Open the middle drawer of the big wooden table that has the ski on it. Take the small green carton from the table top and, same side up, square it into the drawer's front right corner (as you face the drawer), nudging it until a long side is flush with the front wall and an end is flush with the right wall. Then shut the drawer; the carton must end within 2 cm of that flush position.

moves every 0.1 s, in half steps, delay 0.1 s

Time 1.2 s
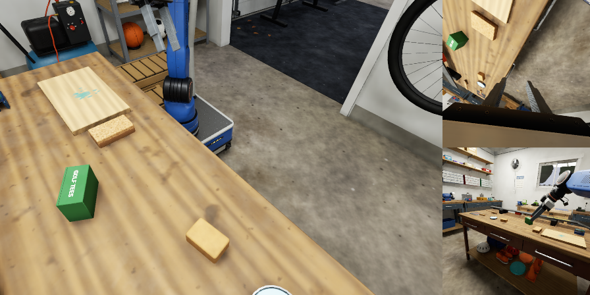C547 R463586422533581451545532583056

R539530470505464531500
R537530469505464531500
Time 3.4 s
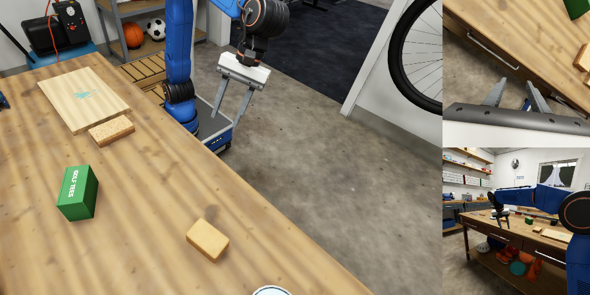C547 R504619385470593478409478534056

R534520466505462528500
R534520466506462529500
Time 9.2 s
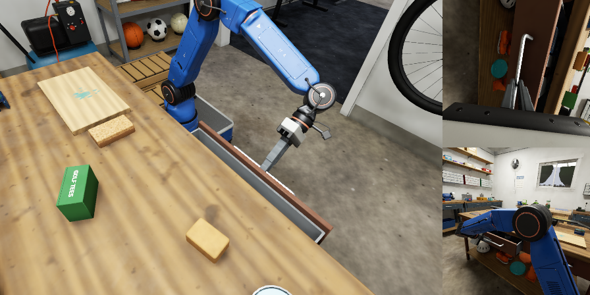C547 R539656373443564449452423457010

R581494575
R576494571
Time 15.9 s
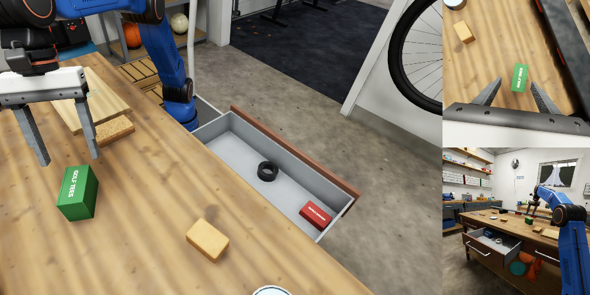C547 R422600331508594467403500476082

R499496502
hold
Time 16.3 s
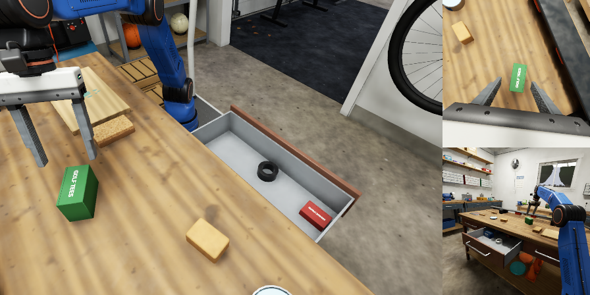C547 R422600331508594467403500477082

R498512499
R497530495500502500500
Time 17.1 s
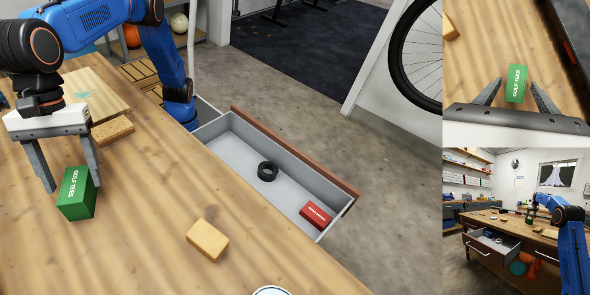C547 R421618326507594468402501479082

R500502500
hold
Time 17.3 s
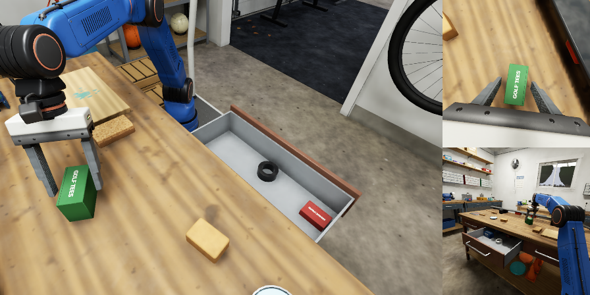C547 R421619325507594467402500479082

R500496503500500500460
R500494503500500500460
R500494503499500502460
hold
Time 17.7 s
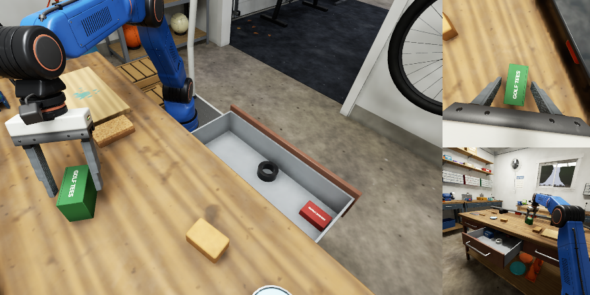C547 R421619325507594468402500479082

R502494504500500500500
R500496503500500500460
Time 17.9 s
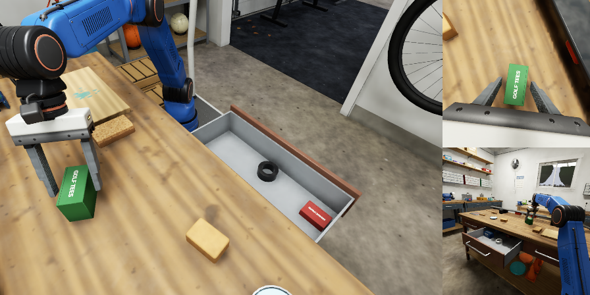C547 R421619325507594467402500479051

R500496503500500500490
R500496503500500500490
R500496503500500500490
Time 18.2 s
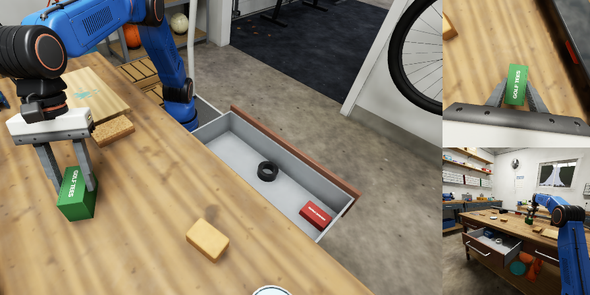C547 R421619325507594467402500479048

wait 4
R499486504
R499474507
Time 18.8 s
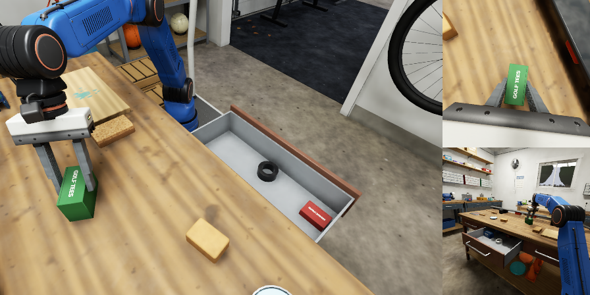C547 R421619325507594467402500479048

R499450513
R503434521
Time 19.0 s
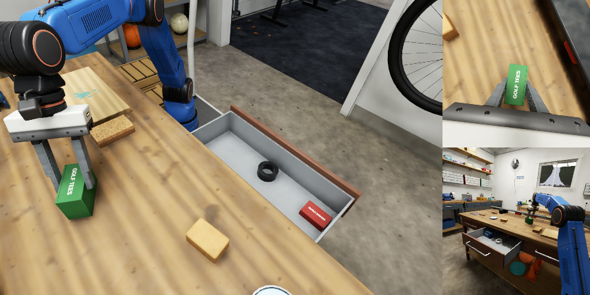C547 R421617326507594468402500479048

R523428541500496500500
R547440559500492500500
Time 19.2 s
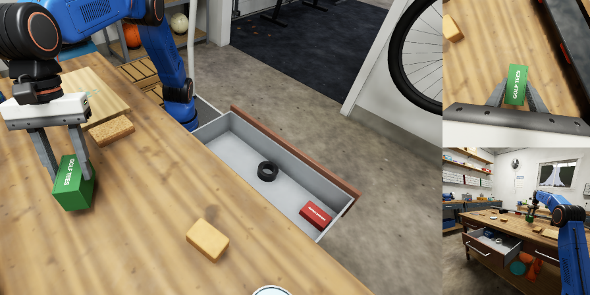C547 R422610328507594467402500479048

R569460573500488500500
R579480579498486499500
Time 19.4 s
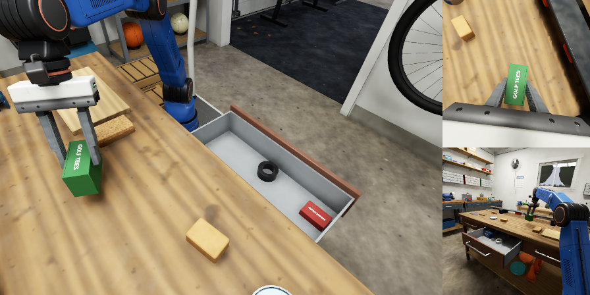C547 R429604337508594468403500475048

R585494579500486500500
R587494580501486498500
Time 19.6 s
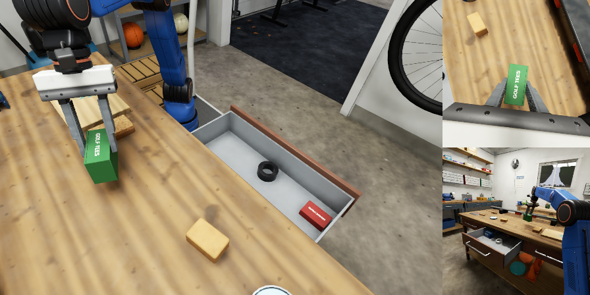C547 R438604344510594468405499470048

R588496579501486498500
R585494582501486498500
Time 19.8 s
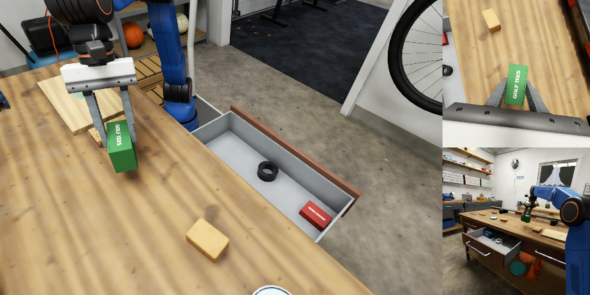C547 R447604352511594468406500466048

R588494582500484500500
R587494580500484500500
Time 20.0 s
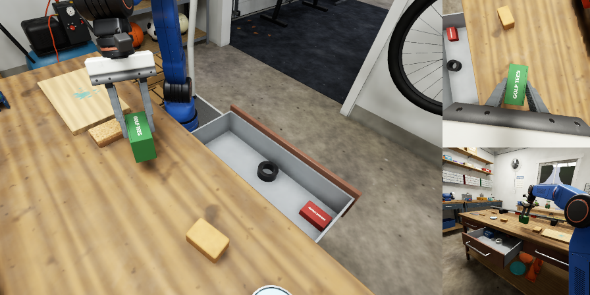C547 R453604358512594469407500462048

R587494580501486498500
R585494579501486498500
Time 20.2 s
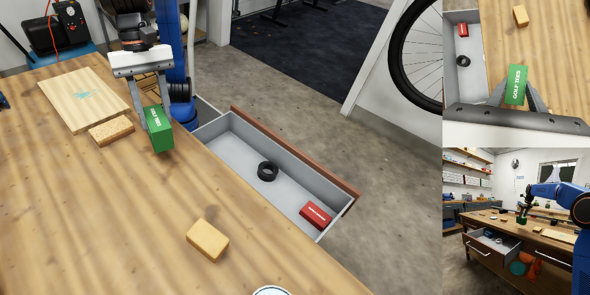C547 R465604368514594470410499456048

R587494580501486498500
R587494580501486498500
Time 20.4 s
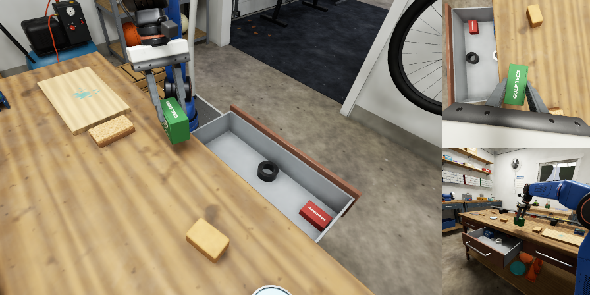C547 R473604376516594471412500452048

R587496580501486498500
R585502579501484498500
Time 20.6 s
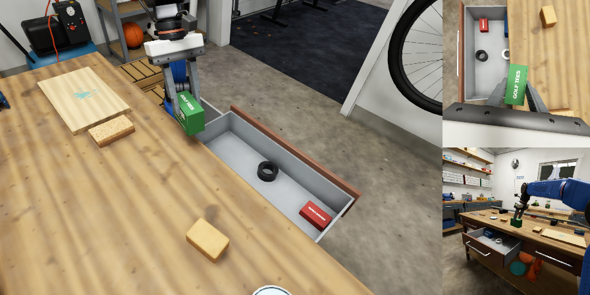C547 R482604384517594472415500448048

R585514579500484500500
R583530575501486498500
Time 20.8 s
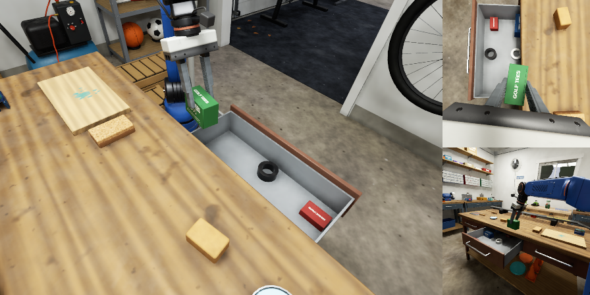C547 R489605390518594472417500444048

R576546568501488498500
R567562563501488498500
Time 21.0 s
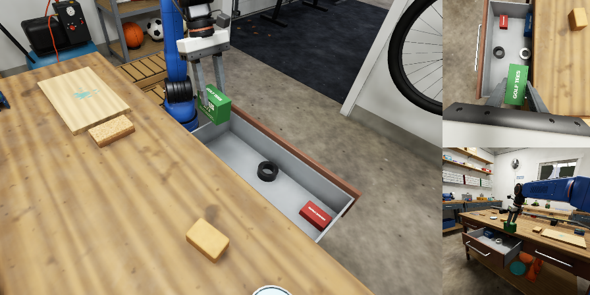C547 R497609397519594473420500440048

R558576555501490498500
R552580547501492498500
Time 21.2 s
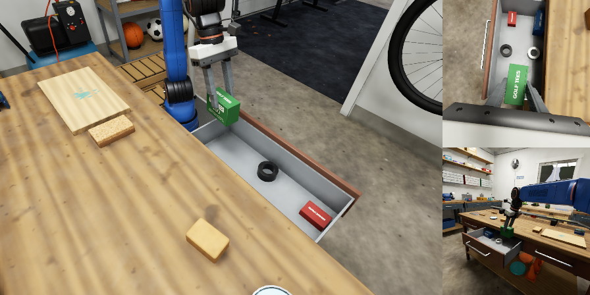C547 R505619405521594474423500436048

R541574538500494500500
R533560532500494500500
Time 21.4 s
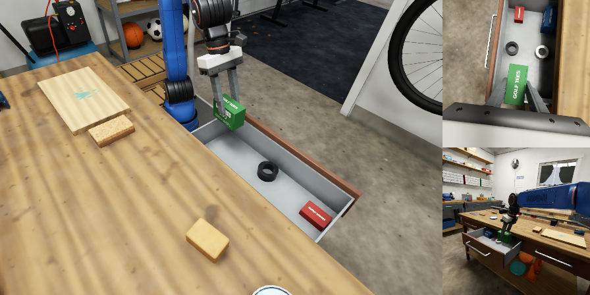C547 R510628408521594475424500435048

R522540524
R514524515
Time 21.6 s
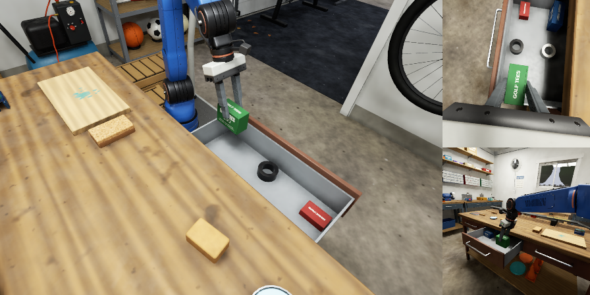C547 R512632410522594475425500434048

R506508508
R502498504500498500500
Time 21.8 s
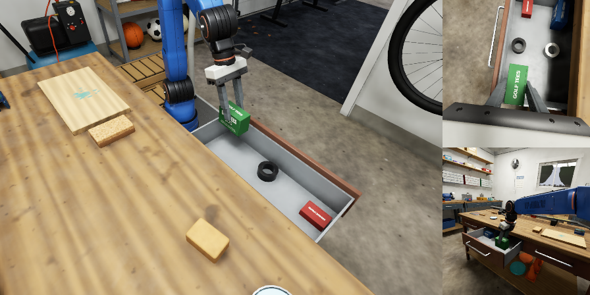C547 R513634411522594475425500434048

hold
hold
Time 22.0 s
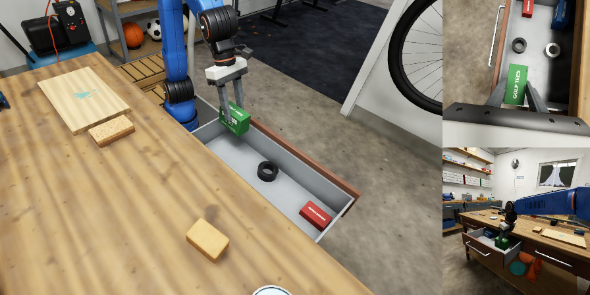C547 R513634412522594476426500433048

R500502503
R499514504
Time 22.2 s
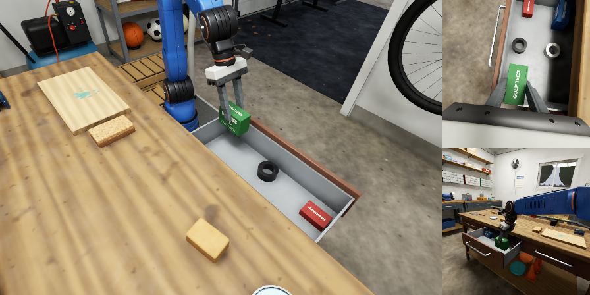C547 R513635412522594476426500433048

R499532507
R499548510498500499500
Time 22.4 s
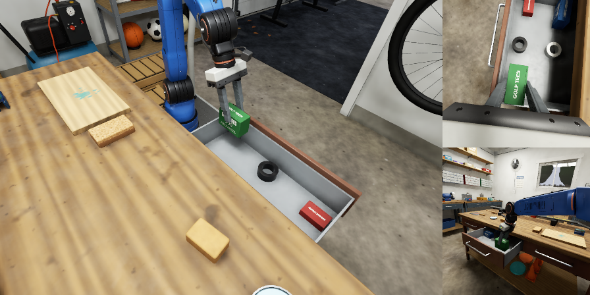C547 R513638412522594476426500433048

R497566513
R495578515
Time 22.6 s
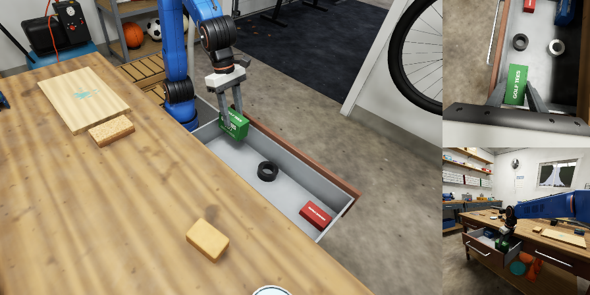C547 R513645413523594475426500433048

R493574515
R493560515
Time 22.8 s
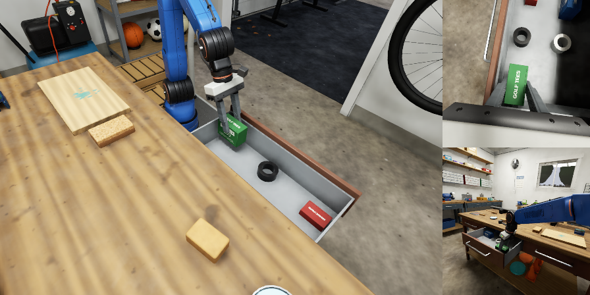C547 R512654414523594475426500433048

R492538512
R495522509500502500514
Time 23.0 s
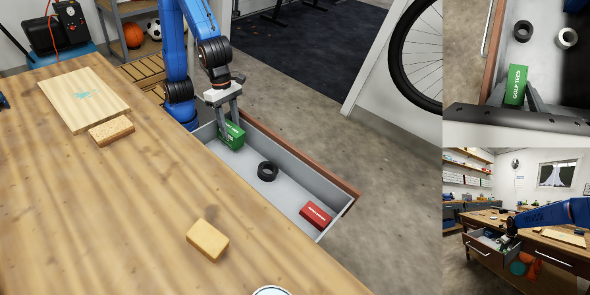C547 R511659415523594475426500433048

R496508505500502500512
R499502504
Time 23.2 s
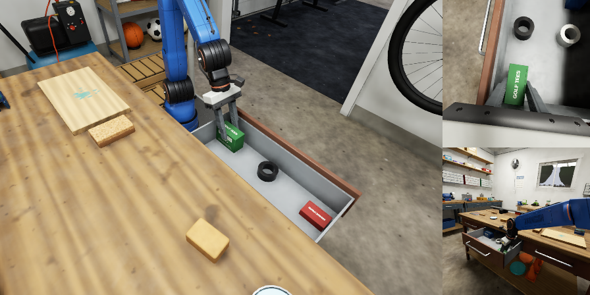C547 R511659416523594475425500433051

hold
R500494503
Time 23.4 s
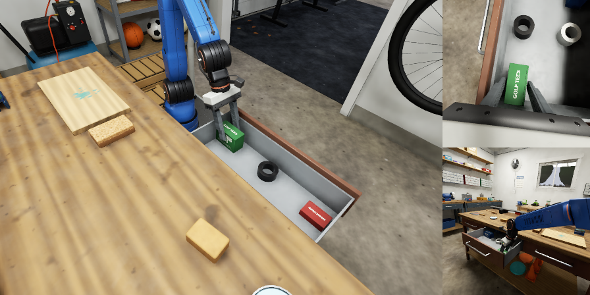C547 R511660416522594475425500433060

R500486503
R500476503
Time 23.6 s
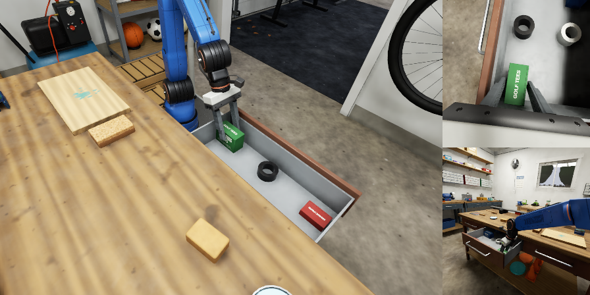C547 R511659416523594475425500433060

R502458501
R498442499
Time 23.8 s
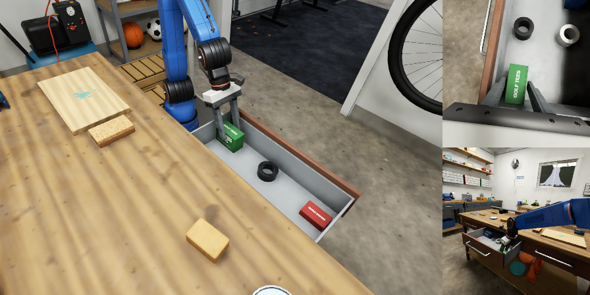C547 R511656416523594475425500433060

R489434491503498497500
R479440482508496494500
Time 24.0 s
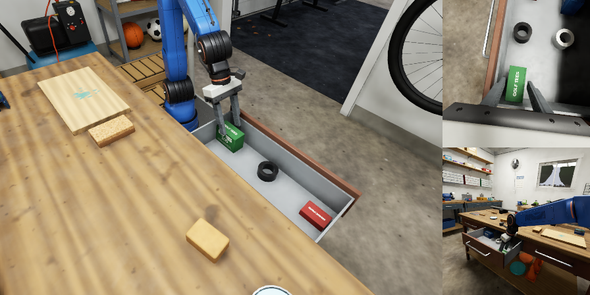C547 R510650415523594476426501433060

R470468471512494492500
R467496468514494491460
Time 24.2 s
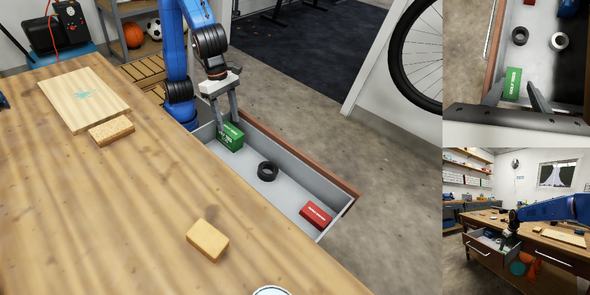C547 R507646412526594480427506432060

R473510474511496491460
R482506484505498494460
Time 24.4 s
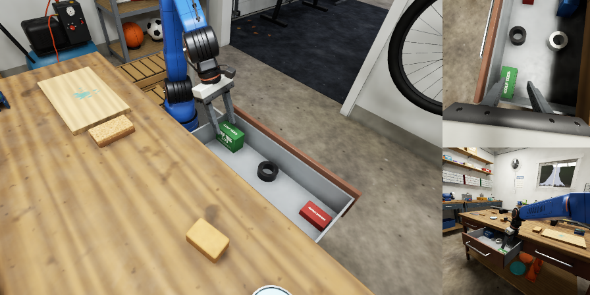C547 R504647409530594485429512431060

R491500492503498497500
R498496499500500500460
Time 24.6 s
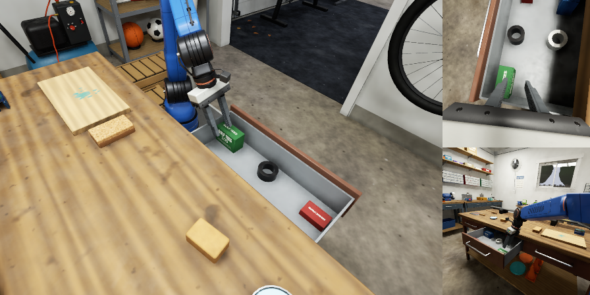C547 R503648408532594486429514431021

R500496500500500500479
hold
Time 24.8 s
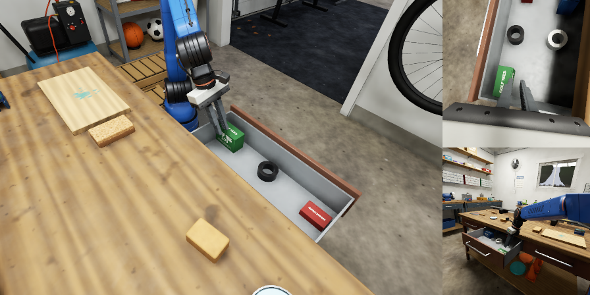C547 R503648408531594486429513431015

hold
hold
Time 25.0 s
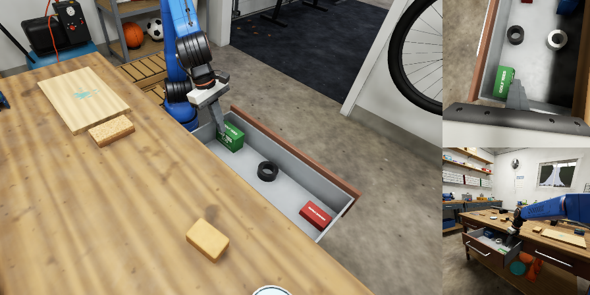C547 R503648407532594486429514431000

hold
R500506503
R500518503
R500540503
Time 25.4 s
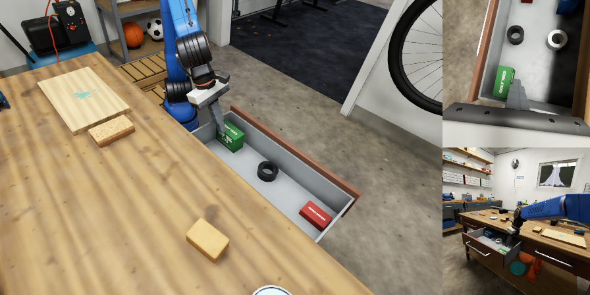C547 R503648407532594486429514431000

R500556503500500503500
R500568506
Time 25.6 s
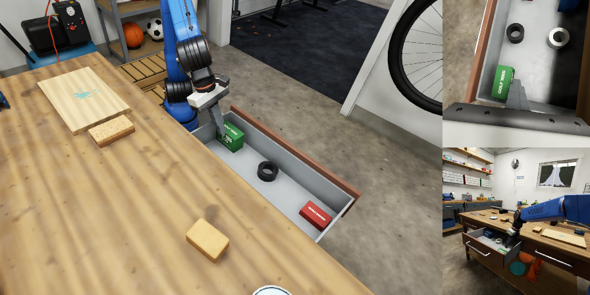C547 R503654408531594487429514431000

R503566508
R511544518
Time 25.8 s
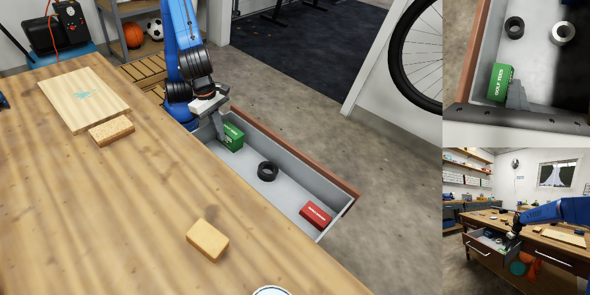C547 R503661408530594487429513431000

R520518528
R523498531
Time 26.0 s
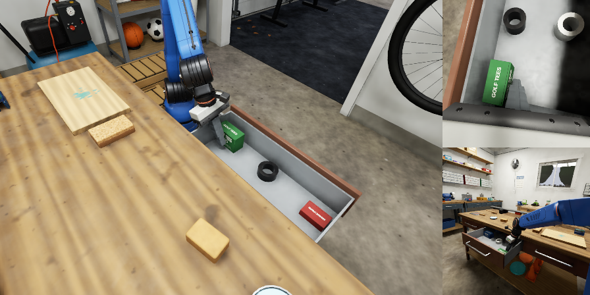C547 R505666410530594487429513431000

R520496528
R516496522
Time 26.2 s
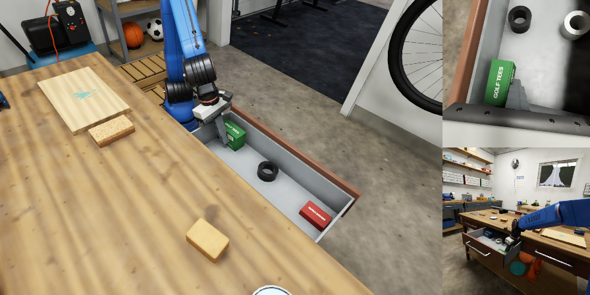C547 R507666413530594486429513431000

R510496516
R500496506
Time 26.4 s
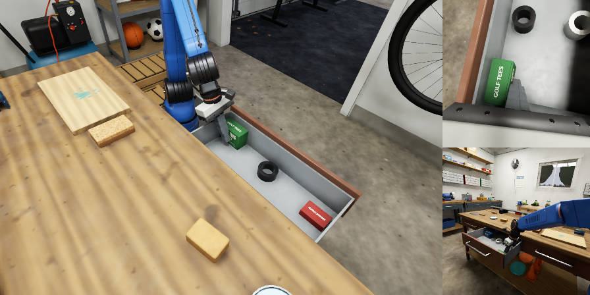C547 R508666414530594486429513431000

R494492498
R495476490
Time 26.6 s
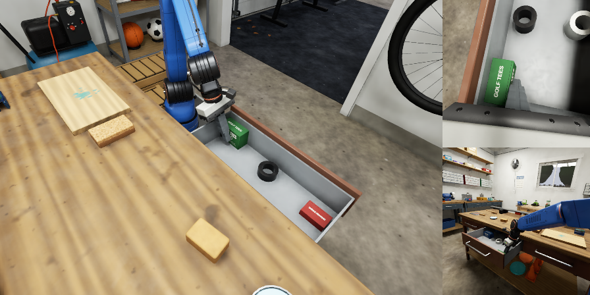C547 R508666415530594486429513431000

R500454484
R510432482
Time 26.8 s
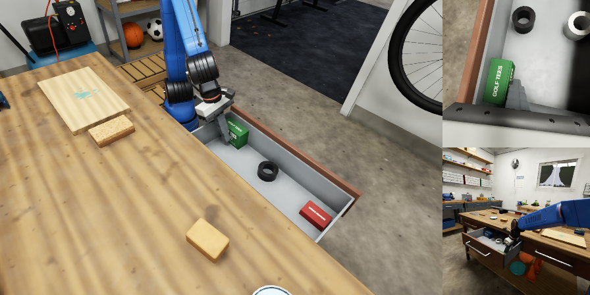C547 R508663413530594487429513431000

R520416483
R524410484
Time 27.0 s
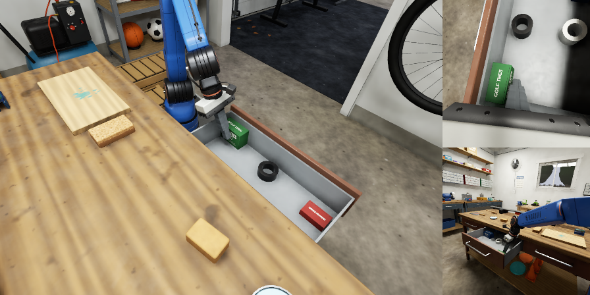C547 R509656411530594487429513431000

R522410484
R519422487
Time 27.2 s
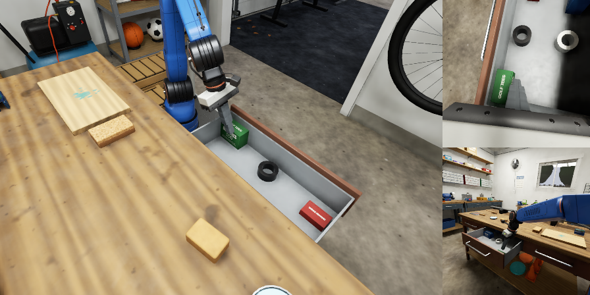C547 R511647409530594487429513431000

R516436490
R512456492
